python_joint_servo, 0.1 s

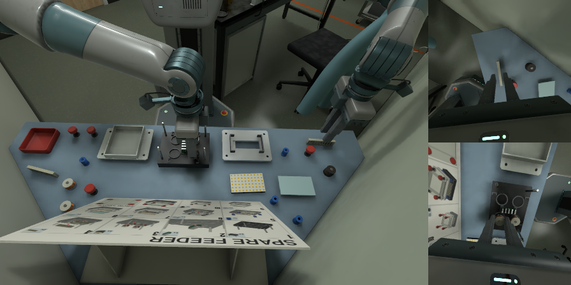R joints 98 6 -106 87 -81 75 -11, 591 67 61, 0 0 -100, -100 0 0, 27. L joints 88 72 -93 108 -92 86 -57, 527 471 59, 0 0 -100, 100 -5 0, 22. Torso joints 638. Base. Camera 921 121 578, -56 1 -83, -1 100 2
right.servo_j([1.706, 0.101, -1.850, 1.527, -1.419, 1.309, -0.184])
right.gripper.move(0.027)
left.servo_j([1.536, 1.263, -1.617, 1.884, -1.611, 1.496, -0.998])
left.gripper.move(0.022)
torso.move(0.638)
base.move(0.000, 0.000, 0.000)

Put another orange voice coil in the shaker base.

right.servo_j([1.695, 0.097, -1.855, 1.519, -1.427, 1.303, -0.185])
right.gripper.move(0.000)
